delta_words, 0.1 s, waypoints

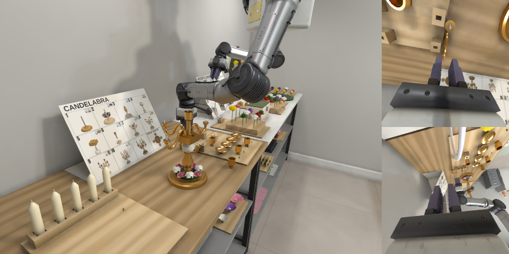R 137 172 1324, -30 82 -49, 85 0 -52, 15. L -10 361 961, 1 100 1, -49 1 -87, 18. Base. Camera 473, 1 34 94, 100 -2 0

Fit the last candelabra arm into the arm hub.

R right 1 tipaway 0 L left 2 down 20 away 1 tipaway 0 B500500500
